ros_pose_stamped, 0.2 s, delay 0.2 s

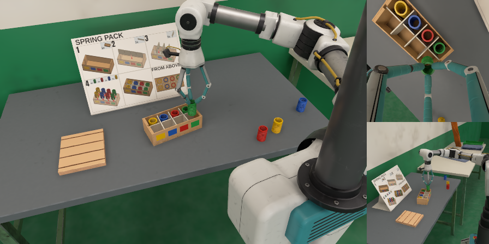R 585 -57 127, 0 1 -100, 33 -95 -1, 18, tips 0 -15 198, 14 8 199, -14 9 199. Base. Camera -116 255 713, 69 -27 -67, -40 -92 -3
pose: {position: {x: 0.5848, y: -0.0567, z: 0.1274}, orientation: {x: -0.986, y: -0.165, z: 0.000, w: 0.003}}
gripper: {position: 0.0184}
thumb: {thumb_x: 0.0000, thumb_y: -0.0146, thumb_z: 0.1983}
index: {index_x: 0.0135, index_y: 0.0077, index_z: 0.1991}
middle: {middle_x: -0.0143, middle_y: 0.0087, middle_z: 0.1986}
base: {forward: 0.0000, left: 0.0000, turn_left: 0.000}

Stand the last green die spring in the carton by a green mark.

pose: {position: {x: 0.5872, y: -0.0551, z: 0.1167}, orientation: {x: -0.986, y: -0.165, z: 0.000, w: 0.003}}
gripper: {position: 0.0036}
thumb: {thumb_x: 0.0000, thumb_y: -0.0046, thumb_z: 0.1951}
index: {index_x: -0.0005, index_y: -0.0004, index_z: 0.1931}
middle: {middle_x: -0.0018, middle_y: 0.0012, middle_z: 0.1941}
base: {forward: -0.0001, left: 0.0000, turn_left: 0.000}
